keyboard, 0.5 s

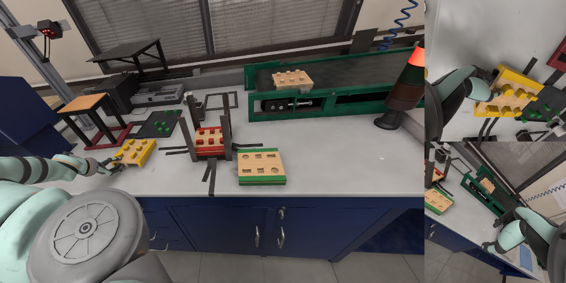R 316 76 144, 0 100 0, 25 0 97, 26, tips 13 13 104, 13 66 105, 5 36 62. L -462 450 476, 37 17 91, 6 -98 16, 6, tips 13 -42 102, 19 -61 105, 5 -61 105. Base. Head 46 33. Camera 498, -10 65 75, 99 15 0

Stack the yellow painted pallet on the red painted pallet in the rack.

L> d2 r28 s1 i8 e1 l3 x6 middle 0 0 -1
